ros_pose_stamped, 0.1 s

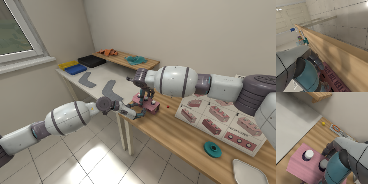R 786 39 79, -11 5 -99, 87 -48 -12, 82, tips 21 6 153, 30 109 155, 6 108 154. L 716 79 60, 81 -48 -34, 57 79 24, 41, tips 21 -27 153, 30 -89 155, 5 -89 155. Base. Head 9 38. Camera 233 13 583, 78 12 -61, 15 -99 0
right_pose: {position: {x: 0.7864, y: 0.0392, z: 0.0786}, orientation: {x: -0.858, y: -0.510, z: 0.033, w: 0.052}}
right_gripper: {position: 0.0821}
right_thumb: {thumb_x: 0.0215, thumb_y: 0.0060, thumb_z: 0.1530}
right_index: {index_x: 0.0302, index_y: 0.1089, index_z: 0.1545}
right_middle: {middle_x: 0.0061, middle_y: 0.1080, middle_z: 0.1543}
left_pose: {position: {x: 0.7160, y: 0.0791, z: 0.0600}, orientation: {x: 0.316, y: 0.755, z: -0.081, w: 0.569}}
left_gripper: {position: 0.0415}
left_thumb: {thumb_x: 0.0213, thumb_y: -0.0272, thumb_z: 0.1532}
left_index: {index_x: 0.0296, index_y: -0.0889, index_z: 0.1545}
left_middle: {middle_x: 0.0054, middle_y: -0.0891, middle_z: 0.1546}
base: {forward: 0.0000, left: 0.0000, turn_left: 0.000}
head: {pan: 0.152, tilt: 0.661}

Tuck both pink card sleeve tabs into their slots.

right_pose: {position: {x: 0.7866, y: 0.0390, z: 0.0777}, orientation: {x: -0.858, y: -0.510, z: 0.032, w: 0.050}}
right_gripper: {position: 0.0794}
right_thumb: {thumb_x: 0.0215, thumb_y: 0.0085, thumb_z: 0.1533}
right_index: {index_x: 0.0303, index_y: 0.1088, index_z: 0.1545}
right_middle: {middle_x: 0.0061, middle_y: 0.1073, middle_z: 0.1542}
left_pose: {position: {x: 0.7193, y: 0.0776, z: 0.0530}, orientation: {x: 0.316, y: 0.755, z: -0.081, w: 0.569}}
left_gripper: {position: 0.0419}
left_thumb: {thumb_x: 0.0210, thumb_y: -0.0269, thumb_z: 0.1532}
left_index: {index_x: 0.0296, index_y: -0.0885, index_z: 0.1543}
left_middle: {middle_x: 0.0062, middle_y: -0.0890, middle_z: 0.1545}
head: {pan: 0.149, tilt: 0.661}
